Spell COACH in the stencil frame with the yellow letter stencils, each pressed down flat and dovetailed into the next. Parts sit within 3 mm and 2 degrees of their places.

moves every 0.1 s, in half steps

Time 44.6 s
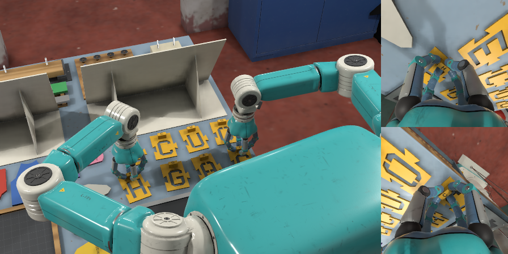C544 R537762502500600501518501402013t500489623i519500624m500515623r481500624e608702509 L456762478500600500457500590010t500510624i520500623m500487624r482500624e424703413

Rt500505500i500500499m500495500r500500499 Lt500495498i494500498m500507497r508500497
Rt500501500m500497500 Lt500486491i480500490m500520488r522500489
R501496497t500509495i485500494m500487493r514500494 Lt500477484i469500480m500529477r532500479
R501494497t500518487i473500485m500474482r527500485 L502494499t500475481i467500476m500532472r534500475
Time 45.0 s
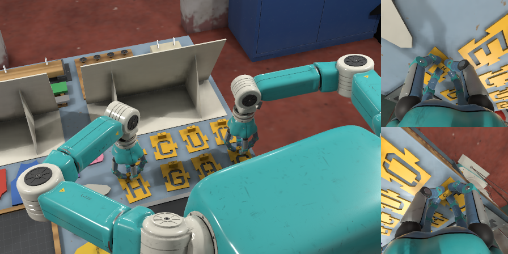C544 R537762502500600501518501402007t500492623i517500623m500512623r483500622e608702509 L456762478500600500457500590006t500508623i517500622m500489623r484500623e424703413

R502488499t500524481i466500476m500467472r534500476 L502486499t500476482m500532473
R506468499r532500477 L510462497
R518446500t500522483i468500477m500468474 L524444495i468500477m500531474
R545438501500496500500 L562450490
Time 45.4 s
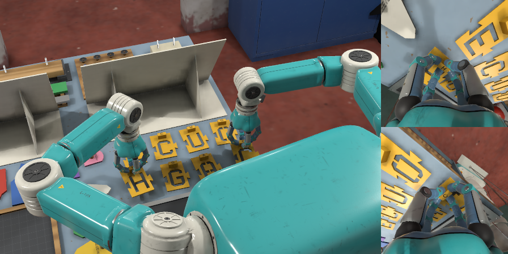C544 R539754502500600501519501402005t500493622i517500622m500512622r484500622e610698509 L460754477500600500456500590005t500508623i517500622m500489623r484500623e424700414

R572442503500492500500 L598468487500504500500
R594452506500490500500 L619482485500506500500
R603462506499490498500 L625492483499506498500
R597468504497490499500 L625496483499506498500
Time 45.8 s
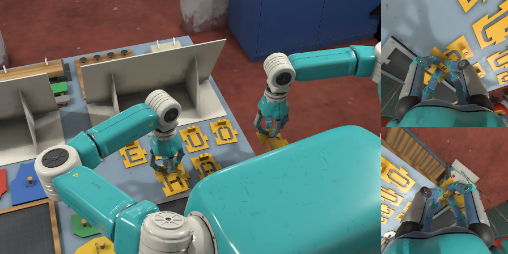C544 R560745504500600501526501403005t500493622i517500622m500512622r484500622e629692509 L486751475500600500460500592005t500508623i517500622m500489623r484500623e431700424

R588472502497490499500 L625496483500508500500
R570476502499494498500 L625496483500508500500
R552480502500496500500 L625496483500508500500
R527488500 L623496483500508500500
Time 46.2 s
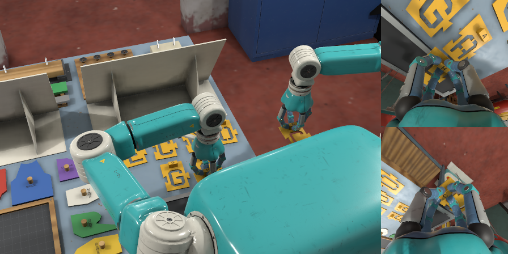C544 R573741504500600500530500405005t500493622i517500622m500512622r484500622e645687504 L514751471500600500466500594005t500508623i517500622m500489623r484500623e447702437

R509494500 L623496483499506498500
R500498500499500498500 L613498486499504498500
L598506487500504500500
L566518490
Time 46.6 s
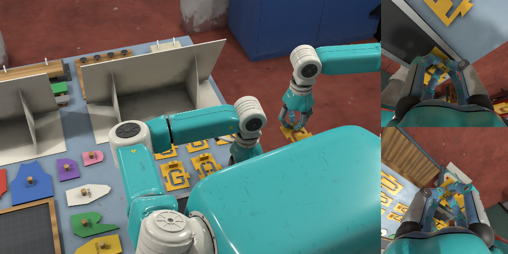C544 R574741505500600500530500405005t500493622i517500622m500512622r484500622e646687504 L537753469500600500469500595005t500508623i517500622m500489623r484500623e466703446

L535524494
L513516496
L505504497
hold
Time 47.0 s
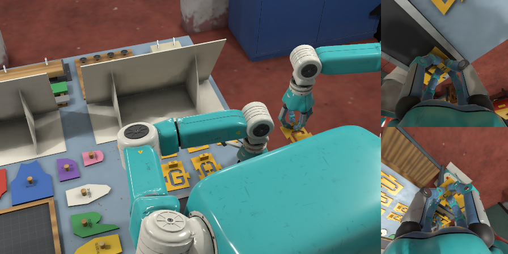C544 R574741505500600500530500405005t500493622i517500622m500512622r484500622e645687504 L540756469500600500469500595005t500508623i517500622m500489623r484500623e471705447

hold
R501496497 L493502499496502497500
L489506501494502496500
L492508502495502498500
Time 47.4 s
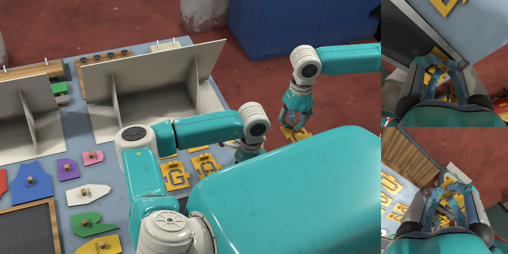C544 R574741504500600500530500405005t500493622i517500622m500512622r484500622e646687504 L538758469502600497470504595005t500508623i517500622m500489623r484500623e469706447

L498510501496500500500i468501477m500531473r533501475
L502510499496500500500i468501477r533501476
L502508499i468501477r533501475
L499504503i468501478m500531474r533501476
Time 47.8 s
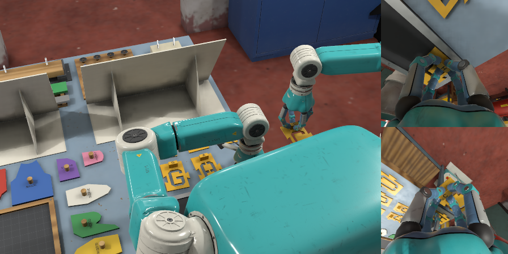C544 R574741504500600500530500405005t500493622i517500622m500512622r484500622e646687504 L538761469502600494470506595005t500508623i517500622m500489622r484500623e470708446

L500500504i468501477r533501476
Li468501477r533501476
L503496501503500501500i468501477r533501476
Rt500521484m500468473 L502496499507500501500i468501477r533501476
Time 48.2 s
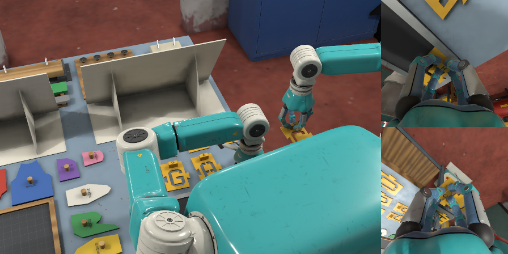C544 R574741504500600500530500405005t500493622i517500622m500512622r484500622e646687504 L538761470502600496470505595005t500508623i517500622m500489622r484500623e470708446

L504496498510500502500i468502477r533502476
L501496497508500503500i468502477r533502476
L503498496505500502500i468502477r533502476
L501502497i468502477r533502476
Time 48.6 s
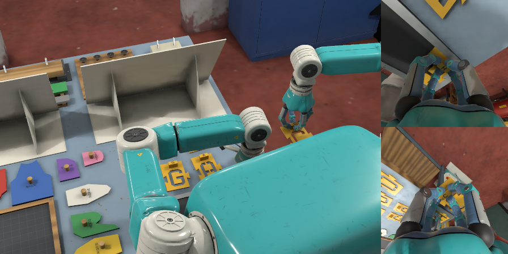C544 R574741504500600500530500405005t500493622i517500622m500512622r484500622e646687504 L539761469500600501470499595005t500508623i517500622m500489622r484500623e470707447

L499502498i468502477r533502476
Li468502478r533502476
L499498498i468502478r533502476
Li468502478r533502476
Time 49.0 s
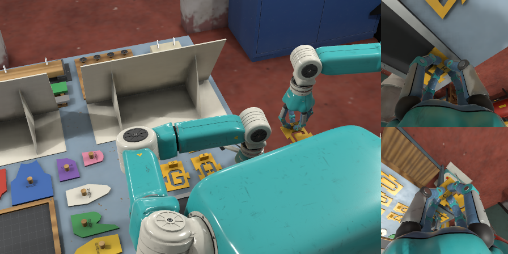C544 R574741504500600500530500405005t500493622i517500622m500512622r484500622e646687504 L539761469500600501470499595005t500508623i517500622m500489622r484500623e470707446

Li468502478r533502476
Li468502478r533502476
Li468502478r533502476
Lt500482488i475502485m500525482r526502484
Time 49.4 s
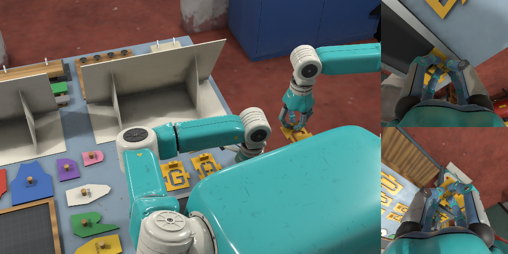C544 R574741504500600500530500405005t500493622i517500622m500512622r484500622e646687504 L539761469500600501470499595005t500508623i517500622m500489622r484500623e470707446

Lt500493497i491501496m500510495r510501496
Lt500501500i501500500m500499500r499500500
Lt500502500i502500500m500498500r498500500
L499498498t500503500i503500500m500497500r497500500
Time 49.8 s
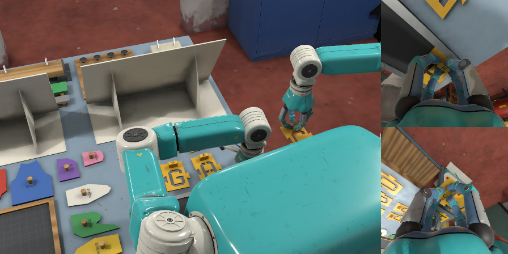C544 R574741504500600500530500405005t500493622i517500622m500512622r484500622e646687504 L539761469500600501470499595010t500511623i519500623m500487623r482500623e470707446

Lt500504500i503500500m500497500r497500500
L502494499t500515500i511500501m500488500r489500500
L502484499t500513500i508500501m500489500r491500500
L498472501i504500500r496500500
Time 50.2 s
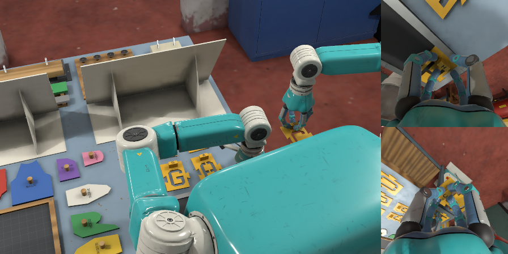C544 R574741504500600500530500405005t500493622i517500622m500512622r484500622e646687504 L538759469500600501470499595033t500524623i528500623m500477623r473500623e470707447

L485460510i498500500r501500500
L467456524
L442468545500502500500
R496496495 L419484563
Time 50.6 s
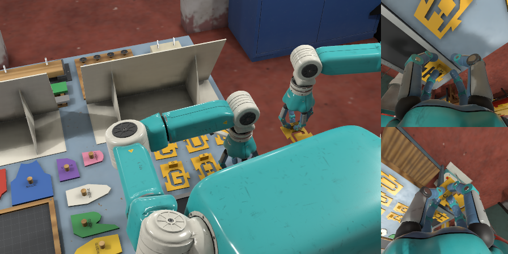C544 R574741504500600500530500405005t500493622i517500622m500512622r484500622e646687504 L529752477500600501471500596037t500525623i525500623m500475623r475500623e465702446

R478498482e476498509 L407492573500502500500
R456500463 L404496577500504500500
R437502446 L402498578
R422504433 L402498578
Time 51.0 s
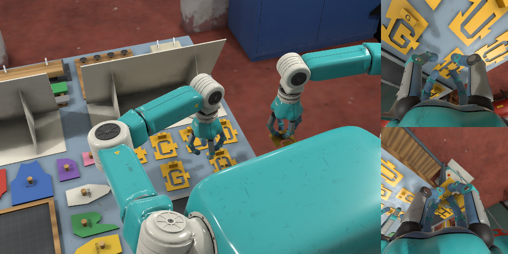C544 R563742496500600500530500405005t500493622i517500622m500512622r484500622e636688507 L507752494500600500473500596037t500525623i525500623m500475623r475500623e456700443

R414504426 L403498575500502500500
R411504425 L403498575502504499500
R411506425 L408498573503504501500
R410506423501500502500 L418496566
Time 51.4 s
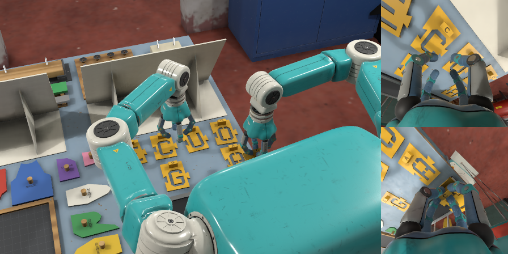C544 R543744480501600500530500405005t500493622i516500622m500511622r484500622e611692510 L486752510501600500475500597037t500525623i525500623m500475623r475500623e456698443

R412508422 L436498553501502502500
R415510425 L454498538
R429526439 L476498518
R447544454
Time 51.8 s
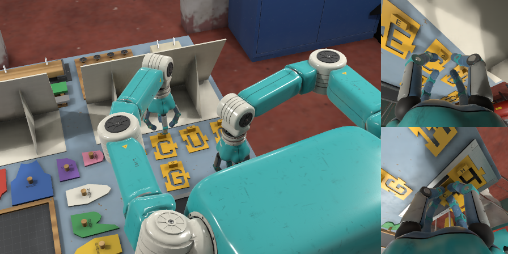C544 R526749465500600500530500405005t500493622i516500622m500511622r484500622e588695505 L477752517501600500475500597037t500525623i525500623m500475623r475500623e462696446

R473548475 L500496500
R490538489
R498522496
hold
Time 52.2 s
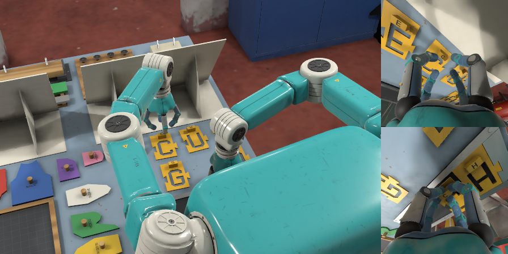C544 R523757463500600500530500405005t500493622i516500622m500511622r484500622e583701503 L477752517500600500475500597037t500525623i525500623m500475623r475500623e462696446

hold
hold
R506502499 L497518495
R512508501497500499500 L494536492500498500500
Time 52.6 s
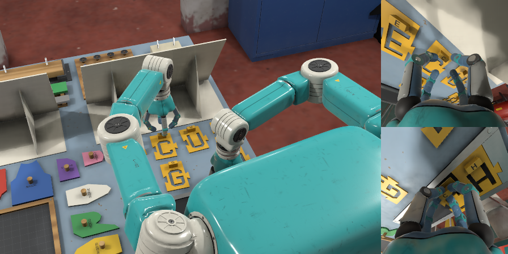C544 R524757463500600500530500405005t500493622i516500622m500511622r484500622e584701503 L477755516500600500475500597037t500525623i525500623m500475623r475500623e461697446

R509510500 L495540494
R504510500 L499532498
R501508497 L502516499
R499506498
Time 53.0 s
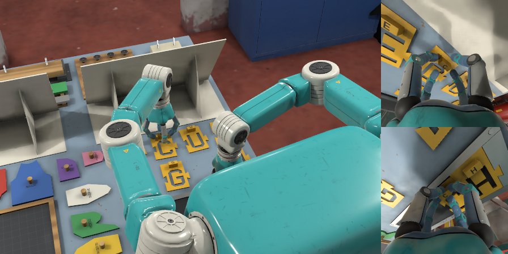C544 R525760463500600499530499405005t500493622i516500622m500511622r484500622e585703503 L476761516500600500475500597037t500525623i525500623m500475623r475500623e462701445

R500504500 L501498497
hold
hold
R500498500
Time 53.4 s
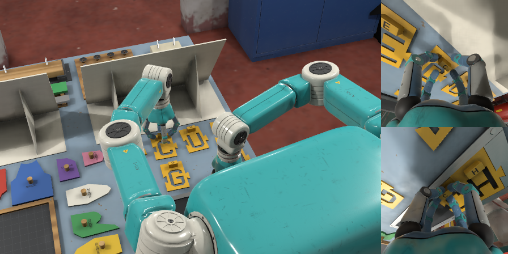C544 R525761464500600499530499405005t500493622i516500622m500511622r484500622e585703503 L476761516500600500475500597037t500525623i525500623m500475623r475500623e461701445

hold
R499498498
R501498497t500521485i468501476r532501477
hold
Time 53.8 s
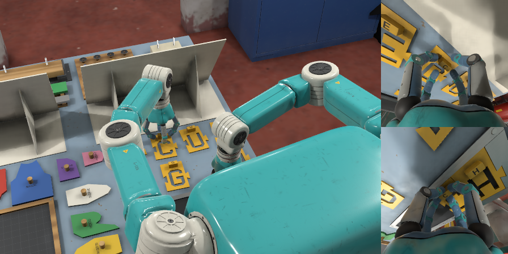C544 R524761464500600499530499405005t500493622i516500622m500511622r484500622e585703503 L476761516500600500475500597037t500525623i525500623m500475623r475500623e461701445

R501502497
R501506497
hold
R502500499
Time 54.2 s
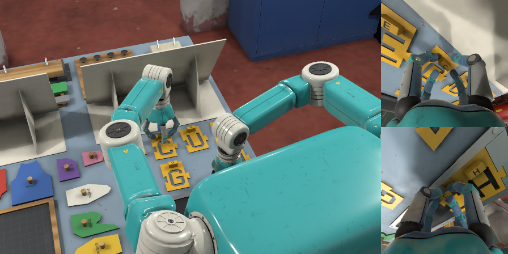C544 R524761464500600499530499405005t500493622i516500622m500511622r484500622e585704503 L476761516500600500475500597037t500525623i525500623m500475623r475500623e461701445

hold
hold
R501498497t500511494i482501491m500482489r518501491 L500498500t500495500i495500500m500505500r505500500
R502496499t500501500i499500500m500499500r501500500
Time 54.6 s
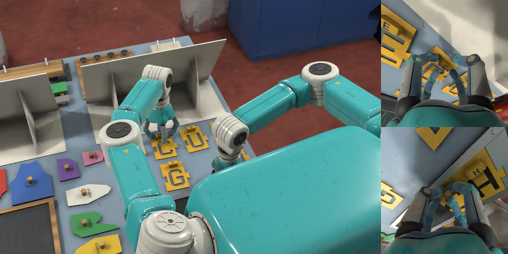C544 R524761464500600499530499405006t500492623i517500622m500512622r483500622e585703503 L476761516500600500475500597033t500523623i523500623m500477623r477500623e462701445

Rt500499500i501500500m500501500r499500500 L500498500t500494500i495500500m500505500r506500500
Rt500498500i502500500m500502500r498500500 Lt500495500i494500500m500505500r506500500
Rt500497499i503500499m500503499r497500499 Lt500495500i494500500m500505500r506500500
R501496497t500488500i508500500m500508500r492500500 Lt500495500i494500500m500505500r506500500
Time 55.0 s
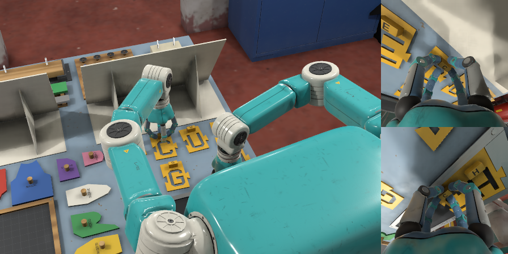C544 R525761464500600499530499405013t500488623i520500622m500515622r480500622e585703503 L476761516500600500475500597020t500516623i519500624m500482623r482500624e462701445

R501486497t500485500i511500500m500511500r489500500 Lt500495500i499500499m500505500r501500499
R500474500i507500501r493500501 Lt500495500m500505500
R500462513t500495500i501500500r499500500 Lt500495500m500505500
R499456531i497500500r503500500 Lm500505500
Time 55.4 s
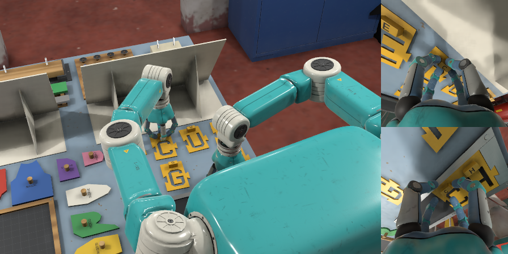C544 R525755466500600499530499405036t500475623i527500623m500525623r473500623e585701504 L476761516500600500475500597010t500511624i519500624m500488624r481500624e462701445

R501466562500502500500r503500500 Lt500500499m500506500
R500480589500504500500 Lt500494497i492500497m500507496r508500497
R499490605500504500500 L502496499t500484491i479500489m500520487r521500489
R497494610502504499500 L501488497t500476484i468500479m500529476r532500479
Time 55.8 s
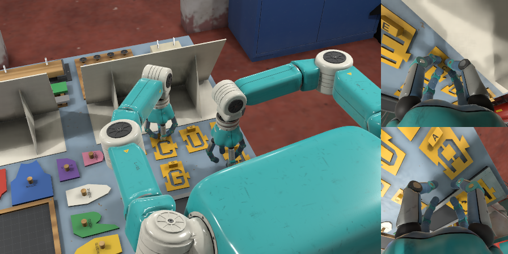C544 R524752486500600499528499404037t500475623i525500623m500525623r475500623e592697507 L476761516500600500475500597006t500510623i517500623m500490623r483500623e462701445

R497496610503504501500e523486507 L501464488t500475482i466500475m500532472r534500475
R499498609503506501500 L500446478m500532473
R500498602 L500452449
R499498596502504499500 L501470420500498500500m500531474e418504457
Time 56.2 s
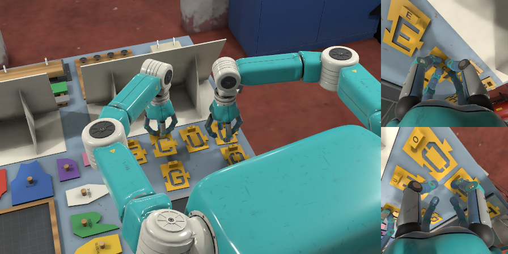C544 R524752507500600499525499403037t500475623i525500623m500525623r475500623e596695507 L477753511500600500475500597005t500509623i517500623m500490622r484500623e453697442

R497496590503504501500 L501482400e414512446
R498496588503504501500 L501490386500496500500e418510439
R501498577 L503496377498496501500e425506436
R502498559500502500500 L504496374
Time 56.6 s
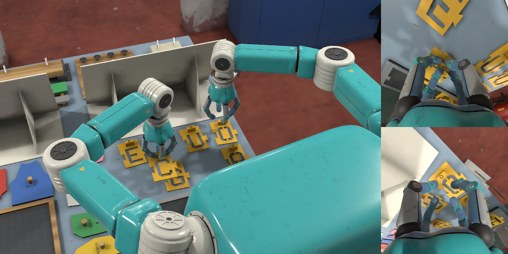C544 R523752528500600500522500402037t500475623i525500623m500525623r475500623e593694507 L477751484499600501472499596005t500509623i517500623m500490622r484500623e435699428

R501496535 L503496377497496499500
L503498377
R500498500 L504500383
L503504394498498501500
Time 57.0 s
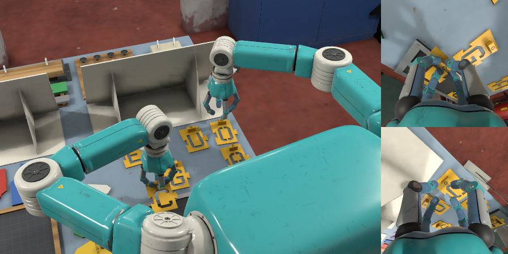C544 R523752531500600500522500402037t500475623i525500623m500525623r475500623e591694506 L478752458499600501471499596005t500509623i517500623m500491622r484500623e423699414

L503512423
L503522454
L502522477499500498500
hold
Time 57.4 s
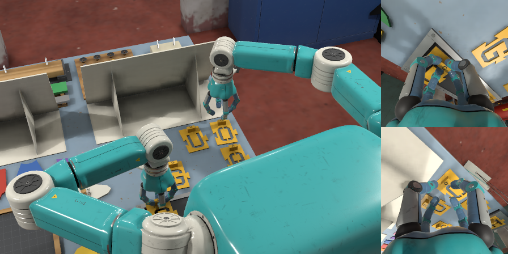C544 R523752531500600500522500402037t500475623i525500623m500525623r475500623e591694506 L478756450500600500470500595005t500509623i517500623m500491622r484500623e420701407

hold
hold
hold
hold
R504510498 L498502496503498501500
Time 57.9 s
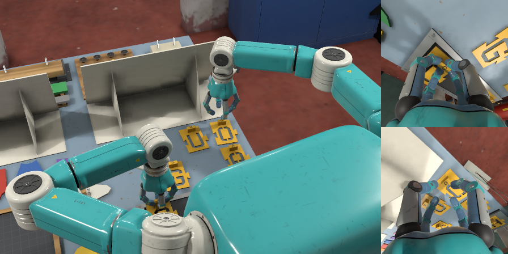C544 R523752531500600500522500402037t500475623i525500623m500525623r475500623e591694506 L478756450500600500470500595005t500509623i517500623m500491622r484500623e420702407

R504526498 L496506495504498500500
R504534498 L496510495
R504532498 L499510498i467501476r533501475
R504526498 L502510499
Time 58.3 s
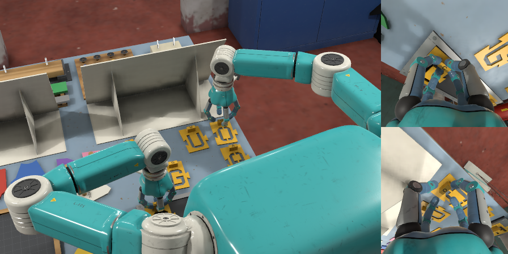C544 R524760531500600500522500402037t500475623i525500623m500525623r475500623e591698506 L477759449499600502469498595005t500509623i517500623m500491622r484500623e419703405

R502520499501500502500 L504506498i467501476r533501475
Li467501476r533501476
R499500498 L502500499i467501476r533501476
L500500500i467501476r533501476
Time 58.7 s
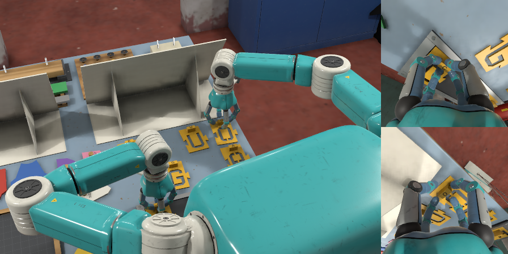C544 R524762531500600500522500402037t500475623i525500623m500525623r475500623e591700506 L478760449500600502469498595005t500509623i517500623m500491622r484500623e420704406

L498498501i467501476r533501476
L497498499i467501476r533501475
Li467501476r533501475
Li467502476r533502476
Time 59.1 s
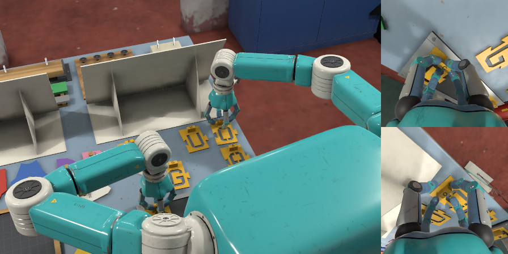C544 R524762531500600500522500402037t500475623i525500623m500525623r475500623e591700506 L477760449500600502469498595005t500509623i517500623m500490622r484500623e419704405

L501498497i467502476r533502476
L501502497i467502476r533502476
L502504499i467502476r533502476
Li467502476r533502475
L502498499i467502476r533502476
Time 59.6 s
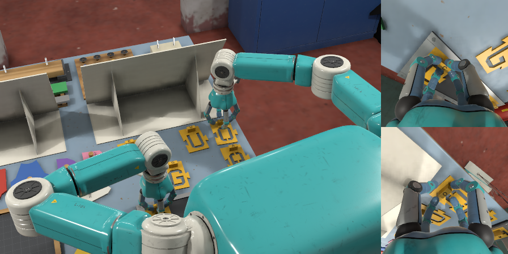C544 R524762531500600500522500402037t500475623i525500623m500525623r475500623e591700506 L477761449499600502469498595005t500509623i517500623m500491622r484500623e420704405

Li467502476r533502476
R502496499 Li467502476r533502476
Li467502476r533502476
Li467502476r533502476
Rt500504500i497500500m500497500r504500500 Lt500481488i474502483m500525482r526502483
R502498499t500505500i496500500m500496500 Lt500493497i490501496m500509495r510501496
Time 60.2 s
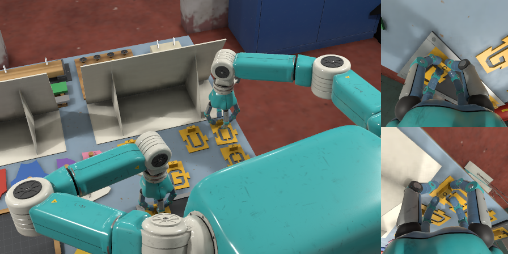C544 R524762531500600500522500402034t500477623i523500623m500524623r477500623e592700506 L477761449499600502469498595006t500510623i517500623m500490623r484500623e420704405

R502500499t500505500m500496500r504500500 L501498497t500501500i501500500m500499500r499500500
Rt500505500i496500500m500496500r505500500 Lt500502500i502500500m500498500r498500500
Rt500505500i496500500m500496500 Lt500503500i503500500m500497500r497500500
Rt500505500i496500500m500496500r505500500 Lt500504500i503500500m500497500r497500500
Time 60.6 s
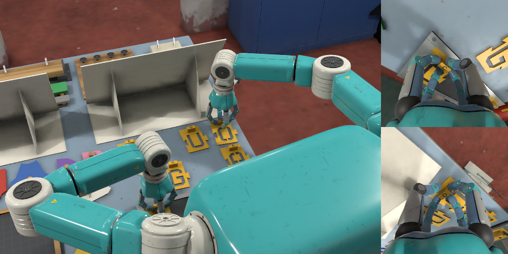C544 R524762531500600500522500402023t500483623i519500623m500520623r481500623e592700506 L477761449499600502469498595012t500513623i520500623m500487623r481500623e419704405

Rt500505500i496500500m500496500r505500500 L499496498t500514499i511500500m500487500r489500500
Rt500505500i501500500m500496500r500500499 L499486498t500512500i508500500r492500500
Rt500505500i501500500m500495500r500500499 L499472498i503500500r496500500
Rt500505500m500495500 L492458497i499500500r501500500
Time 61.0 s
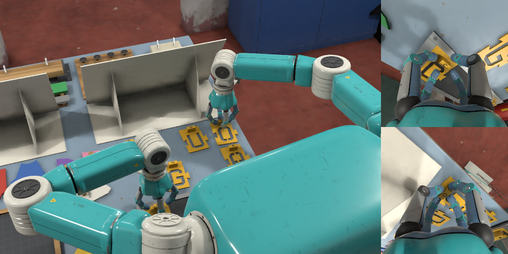C544 R524762531500600500522500402013t500489623i520500623m500516623r481500623e592700506 L477759449499600502469498595035t500525623i527500623m500477623r473500623e419703405

Rt500505500m500495500 L478450495i498500500
Rt500499500m500495500 L450452488
Rt500505497i491500497m500492496r508500497 L423456483
R501494497t500515490i478500488m500479486r521500489 L407464482
